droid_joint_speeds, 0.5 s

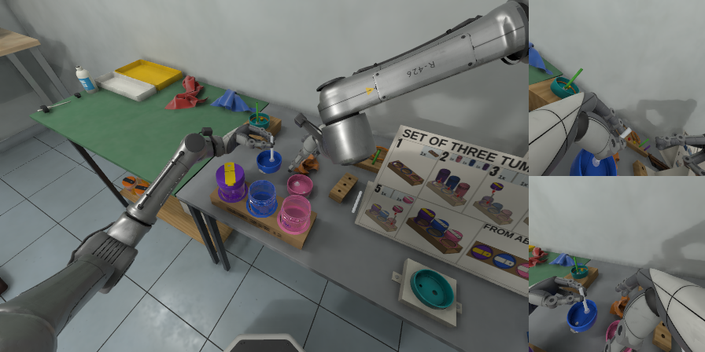R joints 107 54 -109 122 -135 59 -28, 592 -98 182, 25 46 -85, 87 -50 -2, 101, tips 9 -8 134, 26 110 136, 7 109 135, -11 44 71. L joints 33 22 -23 91 89 -43 34, 684 -18 143, -25 -95 -17, -97 26 -2, 3, tips 17 -40 134, 26 -60 136, 8 -59 137, -11 -46 60. Torso joints 731. Base. Camera 135 0 607, 66 0 -75, 0 -100 0

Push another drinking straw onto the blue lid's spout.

[-0.11, 0.30, 0.14, -0.07, 0.18, -0.43, 0.11, 0.03, 0.000, 0.000, 0.000, 0.000, 0.000, 0.000, 0.000, 0.000, 0.000, 0.000, 0.000, 0.000, -0.01, -0.04, 0.12, 0.01, 0.13, 0.03, 0.30, 1.00, -0.002, 0.000, 0.000, 0.000, 0.000, 0.000, 0.000, 0.000, 0.000, 0.000, 0.000, 0.000, 0.000, 0.000, 0.000, 0.000]
